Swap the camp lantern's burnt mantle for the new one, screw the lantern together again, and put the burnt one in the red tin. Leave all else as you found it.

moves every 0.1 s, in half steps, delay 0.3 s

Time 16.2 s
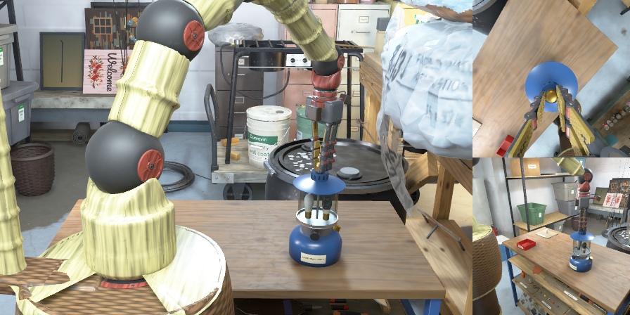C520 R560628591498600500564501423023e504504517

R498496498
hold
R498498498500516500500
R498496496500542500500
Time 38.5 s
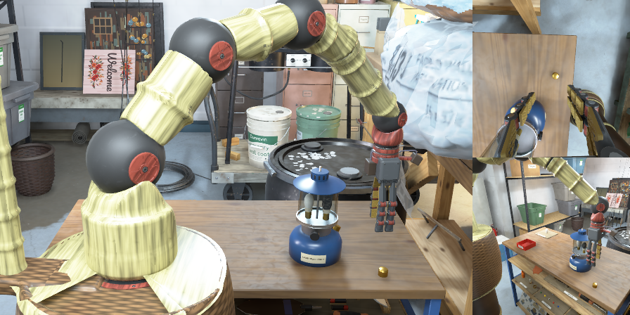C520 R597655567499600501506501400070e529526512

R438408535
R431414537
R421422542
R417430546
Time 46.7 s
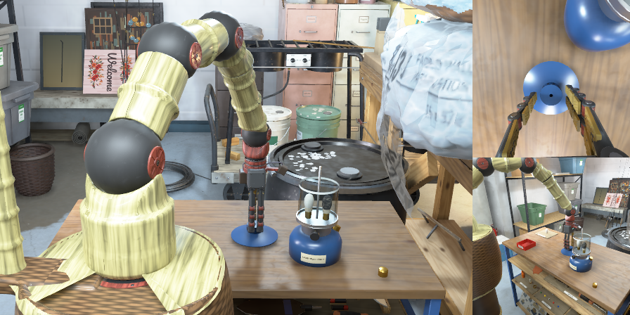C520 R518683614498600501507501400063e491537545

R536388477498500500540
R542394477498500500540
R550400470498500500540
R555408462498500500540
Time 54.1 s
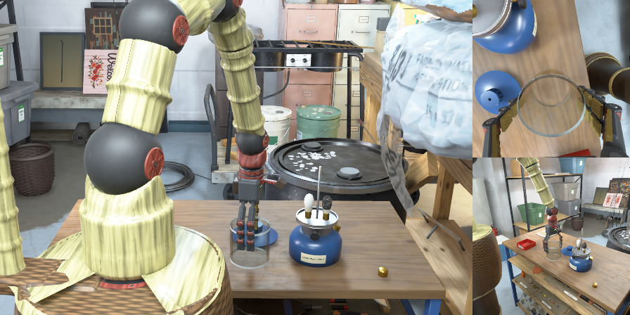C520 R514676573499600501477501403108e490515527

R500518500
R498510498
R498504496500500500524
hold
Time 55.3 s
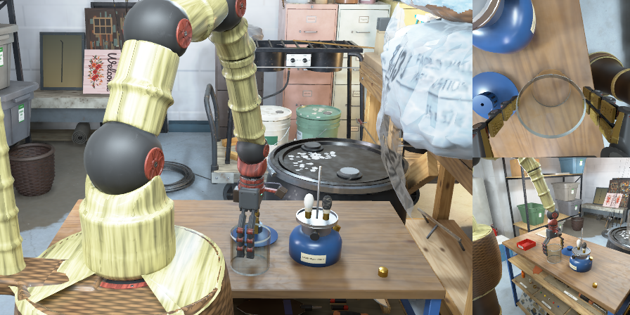C520 R514682574498600501477500403125e492520529

R502456498
R504438494
R509428487500500500460
R534432469500500500460
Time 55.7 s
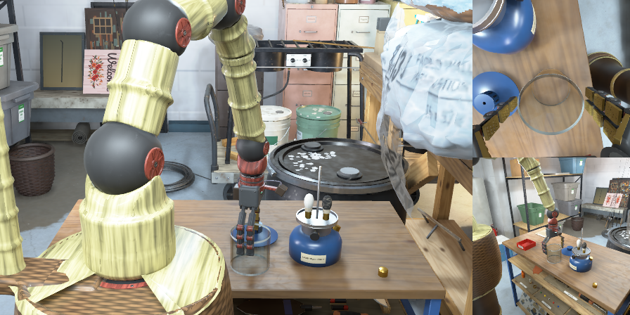C520 R515679574499600501477500403132e491519529

R561440451500500500460
R580446442
R590446447
R597452459498500498460
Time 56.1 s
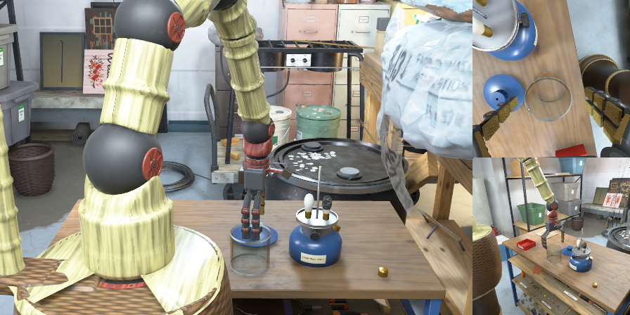C520 R519666569499600501477501403132e491509521

R602458469498500498460
R605460476498500498460
R605458484498500498460
R604458496498500498460
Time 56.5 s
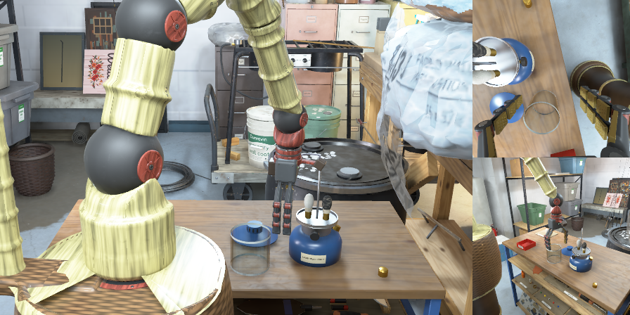C520 R539656560498600502478501403113e498502511

R603458513500500498460
R596460527500500498465
R589462544
R579466564
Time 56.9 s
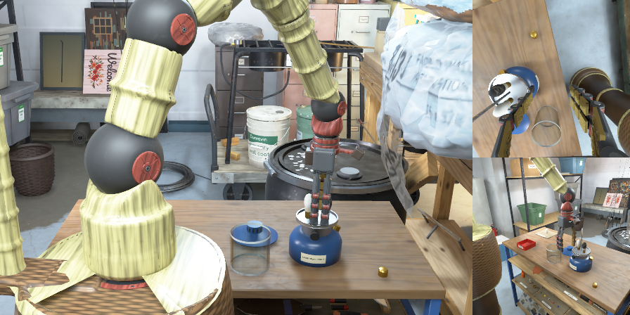C520 R561648558498600501478501403076e507502506

R564472584
R531484594
R497498590
R469504564
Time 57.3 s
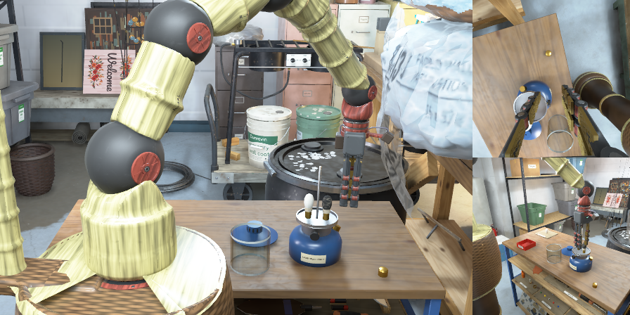C520 R579641569498600501478500403046e515508509

R460506531
R471500508502500500500
hold
hold
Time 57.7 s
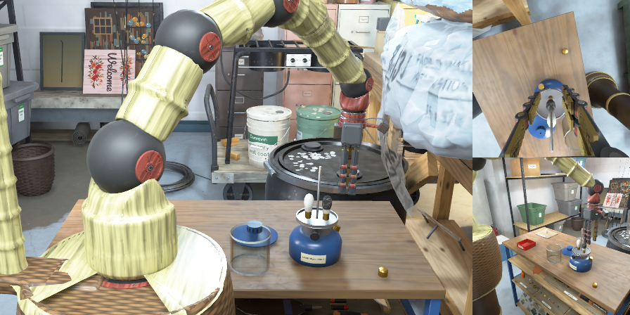C520 R580641585498600500477500403046e516516519

hold
hold
hold
R494496498
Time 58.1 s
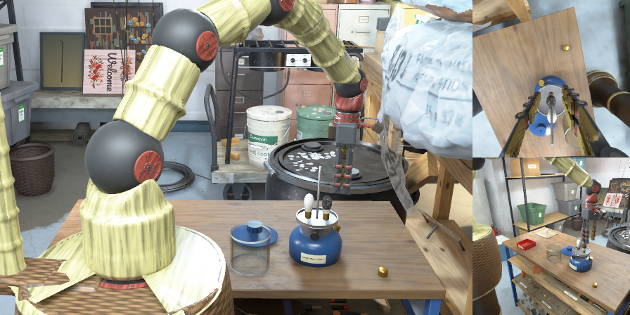C520 R577642586499600501477500403046e515516519

hold
hold
hold
R482502501
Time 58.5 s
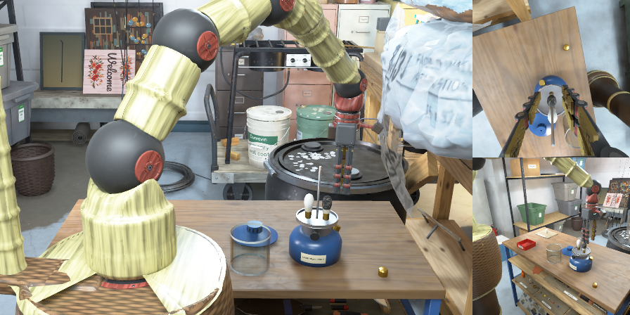C520 R576642586498600501477500403046e515516519

R464508507
R453518509
R455528511
R470544504
R490552499
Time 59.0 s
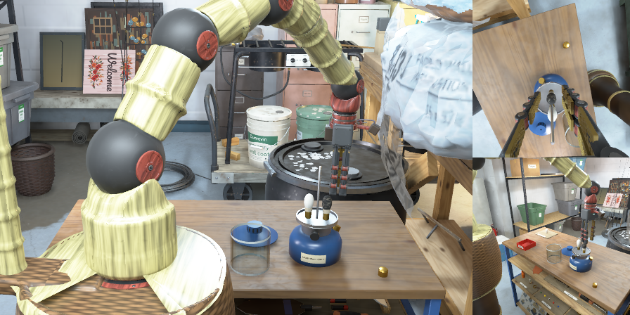C520 R573643587498600501477500403046e514515520

R500546494
R500532494
R498512496
hold
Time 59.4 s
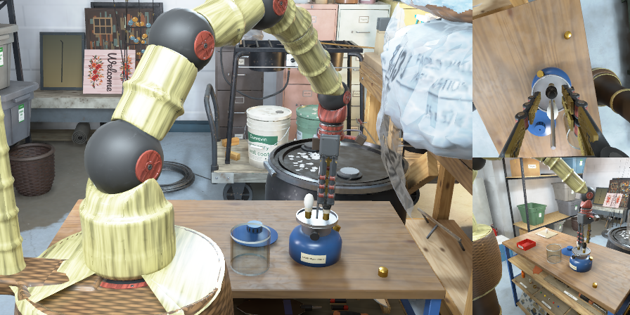C520 R567652588499600500477500403046e513519523

hold
R496496496500500500476
R498498498
hold
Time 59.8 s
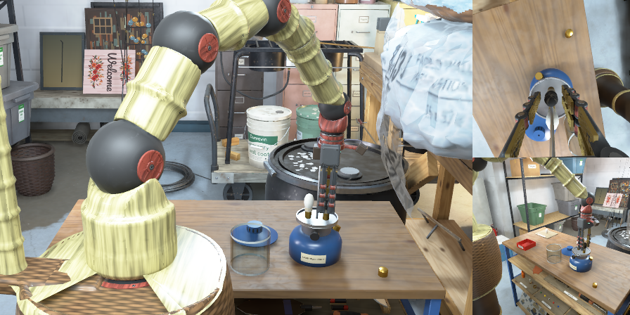C520 R568657588498600501477500403046e513521524

hold
hold
hold
hold
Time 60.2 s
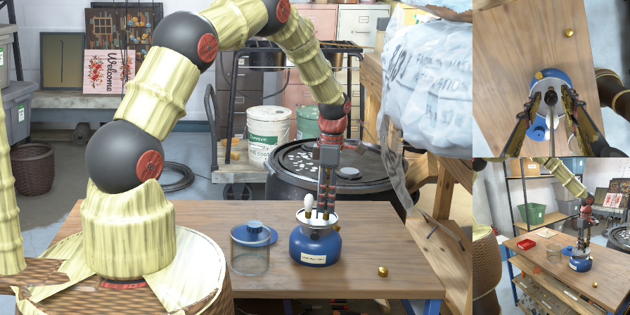C520 R567657588498600501477500403043e514522524

hold
R498496496500500500497
R498496496500500500497
R498496496500500500497
R498496498500500498497
R498496498500500498497
R496496498500500500497
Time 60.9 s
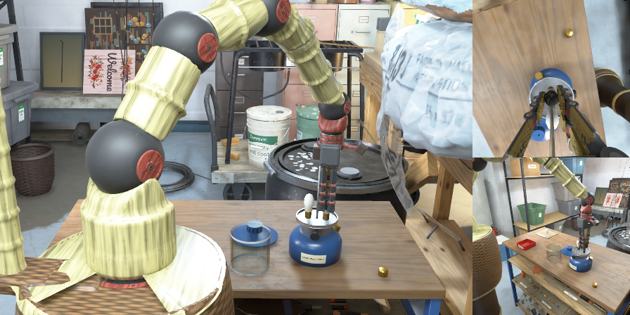C520 R567657588498600501477500403025e514522524

hold
R498496496500500500497
R498496496500500500497
R498496496500500500497
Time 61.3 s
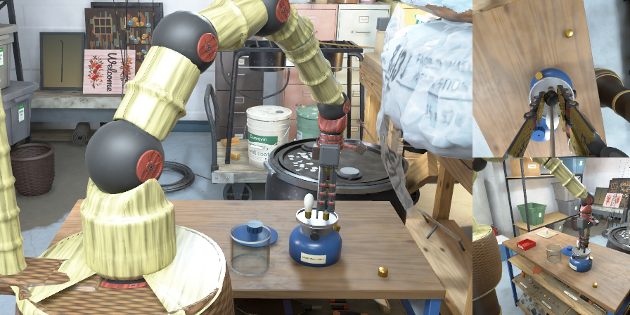C520 R567657588499600500477500403025e513521524

R498496498500500500497
R498496498500500500497
R498488498
R498472498
R502456494
R511446485
R510446467
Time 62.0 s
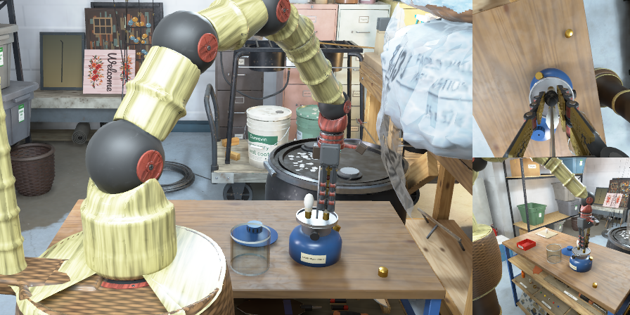C520 R567656588498600500477500403025e513521524

R496452442
R465466428
R431482429
R403498441
